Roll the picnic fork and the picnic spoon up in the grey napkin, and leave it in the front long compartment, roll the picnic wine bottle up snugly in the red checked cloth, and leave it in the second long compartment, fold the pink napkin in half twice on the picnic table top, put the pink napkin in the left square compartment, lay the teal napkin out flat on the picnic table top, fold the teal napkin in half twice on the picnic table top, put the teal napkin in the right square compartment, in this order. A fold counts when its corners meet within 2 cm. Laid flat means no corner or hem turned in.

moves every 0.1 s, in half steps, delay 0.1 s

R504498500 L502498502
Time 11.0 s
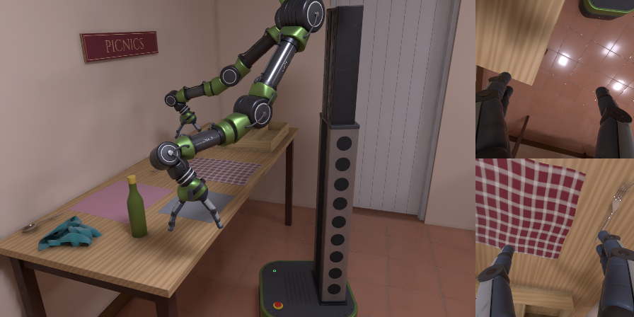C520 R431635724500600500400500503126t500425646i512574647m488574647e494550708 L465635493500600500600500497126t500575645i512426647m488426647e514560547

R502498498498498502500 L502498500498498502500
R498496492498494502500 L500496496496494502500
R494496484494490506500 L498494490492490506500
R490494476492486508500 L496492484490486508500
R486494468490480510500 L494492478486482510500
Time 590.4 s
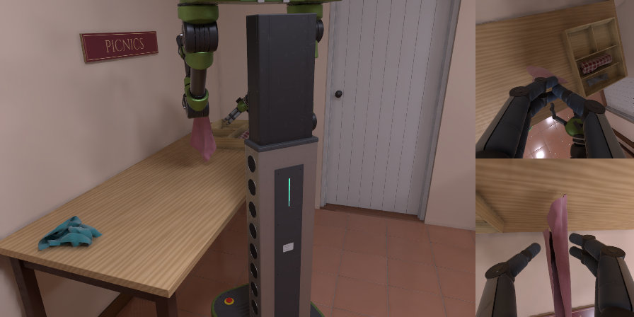C520 R484612730427567508488499401044t500469646i512530647m488530647e568594637 L450553731493591542570475567000t500504643i512499646m488500645e454575645

R460526528502476500500
R460526528502476500500
R460526528500474500500
R460526530502474500500 Li500508495
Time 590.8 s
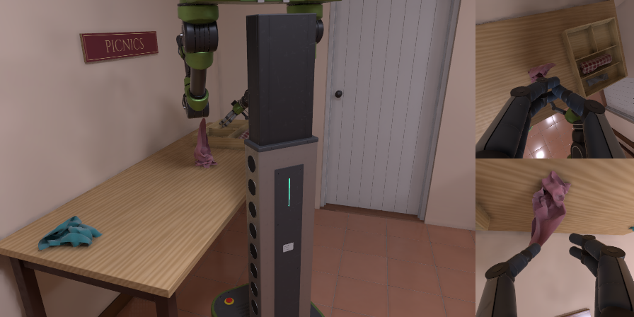C520 R477617735426567498502499400044t500469646i512530647m488530647e563593645 L450553731493591542570475567000t500504643i512499646m488500645e454575645

R462526530502476498500
R464524528502478498500
R468520524502480500500
R474516518502484500500
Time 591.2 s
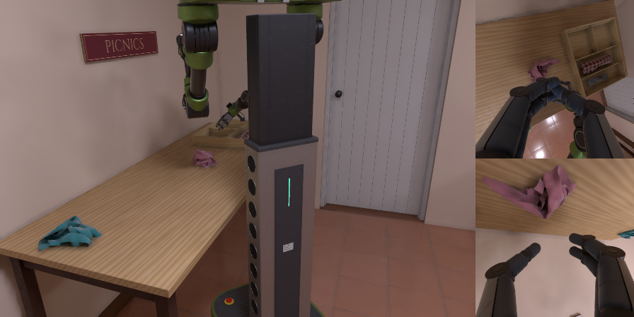C520 R471622740428568488516500401044t500469646i512530647m488530647e558591655 L450553731493591542570475567000t500504643i512499646m488500645e454575645

R482512512500488500500
R490506506
R496502502
hold
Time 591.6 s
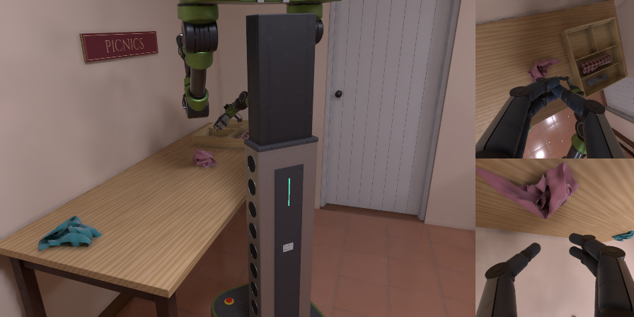C520 R468623742428568484521499402044t500469646i512530647m488530647e555590658 L450553731493591542570475567000t500504643i512499646m488500645e454575645

hold
hold
R506498496502500498500t500503499i500498499m500498499 L494502502502504506500t500493496i500505496m500504497
R510498492504498494500t500507498i500495499m500495499 L488506506506508516500t500505500i500493500m500492501
R520498488506498490500t500503500i500498500m500498500 L478510510512514528500t500518502i500484501m500483501
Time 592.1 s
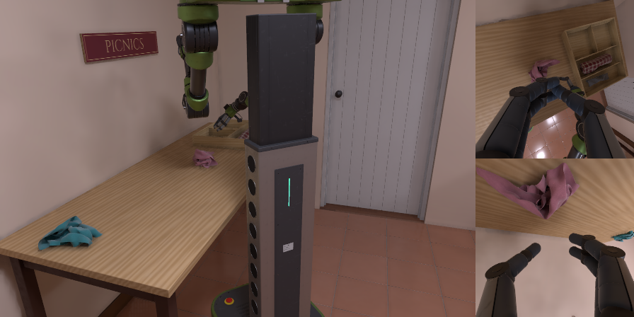C520 R469623742429569485521500402040t500472645i512529646m488528646e556590658 L449553732491590543572477565000t500504643i512497645m488498645e454575644

R528498486508498486500t500506499i500495500m500496500 L472510514516520540500t500521503i500479501m500478502
R534498484510498482500t500497501i500501501m500501501 L466510518523526552500t500520502i500479501m500478501
R538498480510496480500i500501500 L460508522525532562500
R540498480510496480500 L462508524527538572500t500506500m500492500
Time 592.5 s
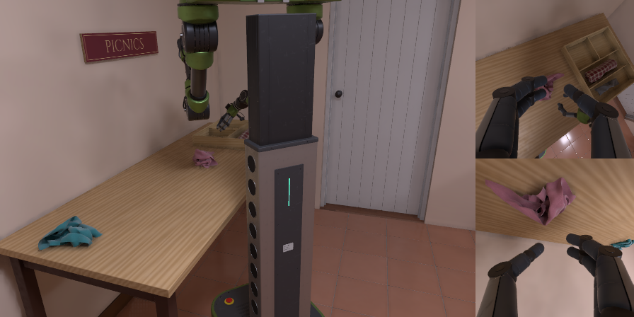C520 R474624739436576487523503403037t500473645i512527647m488527647e557591655 L443555735475580555585491552034t500526645i512476646m488475646e456578641

R542498480512496480500 L464504526527540576500
R542500480512496478500 L474500524527544580500
R542500480512496478500 L480496522527544582500
R540498482512496478500 L490494518525544584500
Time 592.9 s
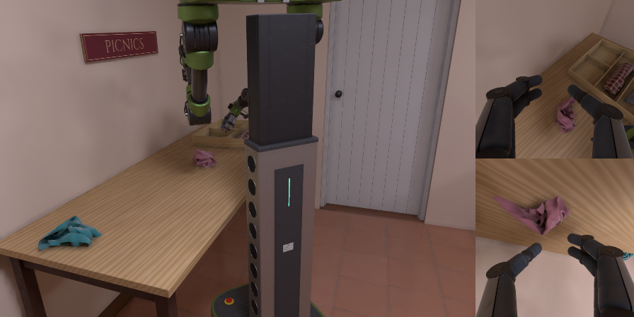C520 R481624736446584491525506404040t500471646i512528647m488528647e560592651 L437555740460555574592525532039t500529645i512473646m488472646e458582635

R540500480512496478500 L498494516523546584500
R540500480512496478500 L508494512519546584500
R540500480512496478500 L516496508517546584500
R542498480510498478500 L524502502515546584500
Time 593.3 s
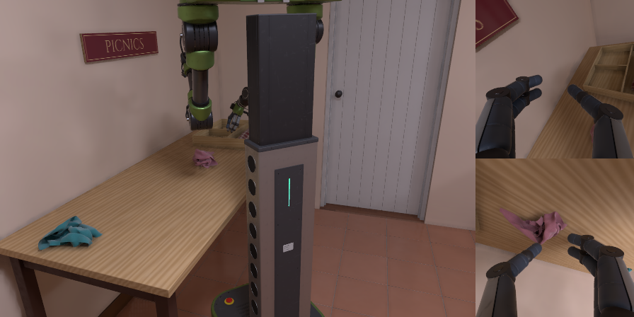C520 R488624733457590496529509405040t500471646i512528647m488528647e562593647 L438554743462525589576563514039t500529645i512473646m488472646e460585628

R540496480510498478500 L532506500515548582500
R542498480510496478500 L538512494511548582500
R540498480512496480500 L542516490509548582500
R542500480512496480500 L548524485507550582500
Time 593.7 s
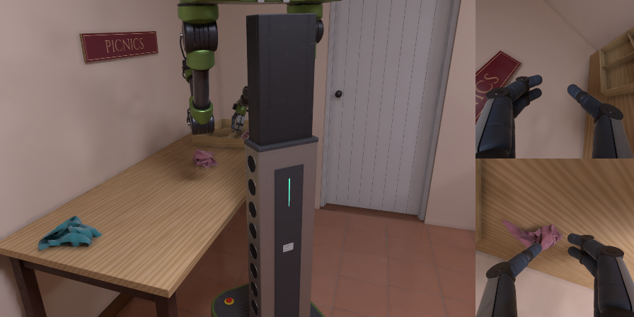C520 R495624730469595501531511406040t500471646i512528647m488528647e564593643 L444555743481505598541591504039t500529645i512473646m488472646e462588620

R542500480512496478500 L552532483507550582500
R540498482510496480500 L554542477505550580500
R536498482510498482500 L556546473503550580500
R528498484508498486500 L554552465501550578500
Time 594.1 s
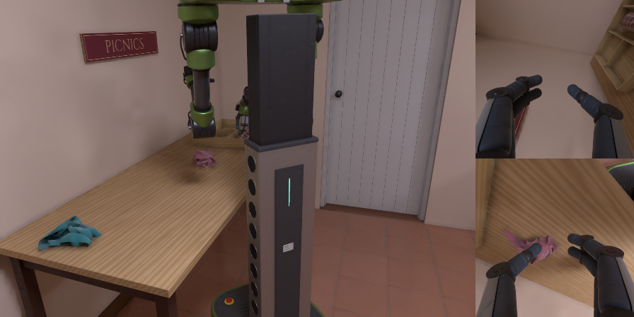C520 R502624728480598507535513407040t500471646i512528647m488528647e567594639 L453561740510499600496600501039t500529645i512473646m488472646e463591614

R520500486506498488500 L554556459499550578500
L547564455497550576500
L543570453497550576500
L537574452495550574500
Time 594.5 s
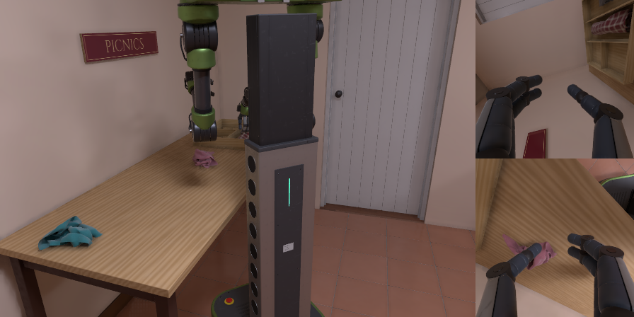C520 R504624726485598509536514408040t500471646i512528647m488528647e568594637 L462572734536510593455589508039t500529645i512473646m488472646e465592607

L531578448493550574500
L527582444493550574500
L521584440491550574500
L515586438489550572500
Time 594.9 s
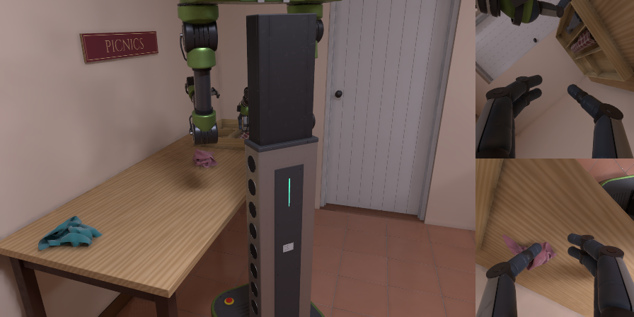C520 R504624726485598509536514408040t500471646i512528647m488528647e568594637 L467586725552533579426563522039t500529645i512473646m488472646e466593600

L505584436489550572500
L497584434487550572500
L489582430487550572500
L481580428485552570500
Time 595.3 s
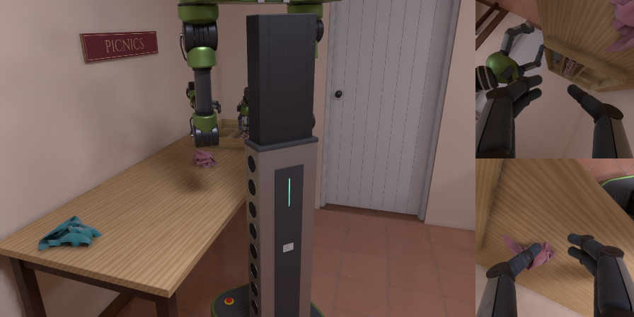C520 R504624726485598509536514408040t500471646i512528647m488528647e568594637 L467600714553560560415532542039t500529645i512473646m488472646e468594594

L475576426483552570500
L467570428481552570500
L463566430481552570500
L457560432481550568500
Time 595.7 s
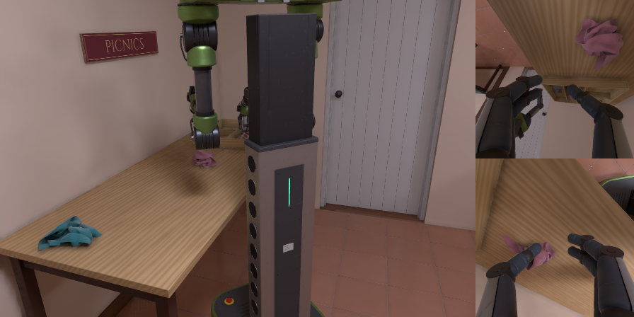C520 R504624726485598509536514408040t500471646i512528647m488528647e568594637 L461613702538584539424504565039t500529645i512473646m488472646e469594588

L455554435481548564500
L455544443483542556500
L457534450485536548500
L464524462486530538500
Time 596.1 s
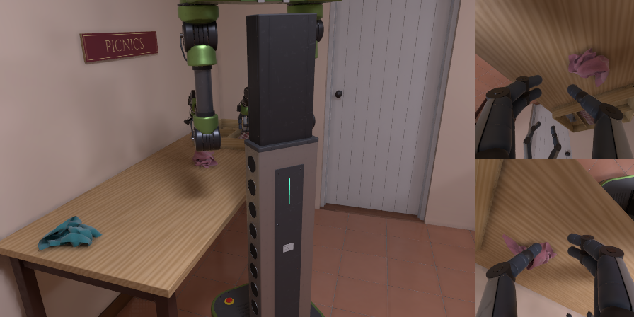C520 R504624726485598509536514408040t500471646i512528647m488528647e568594637 L453622691515596523445489583039t500529645i512473646m488472646e470593582

L474514472490522528500
L484508482492514518500
hold
hold
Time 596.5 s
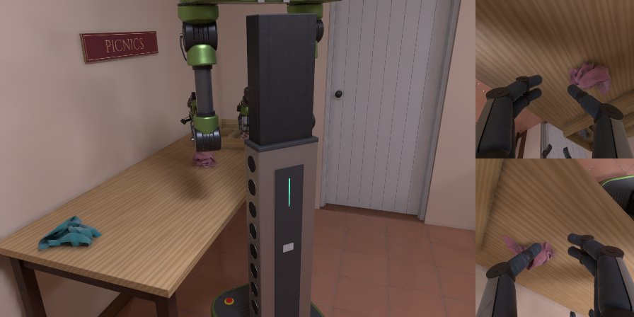C520 R504624726485598509536514408040t500471646i512528647m488528647e568594637 L449624688504598517455487588039t500529645i512473646m488472646e470593581

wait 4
L502498500
hold
hold
L502500498
hold
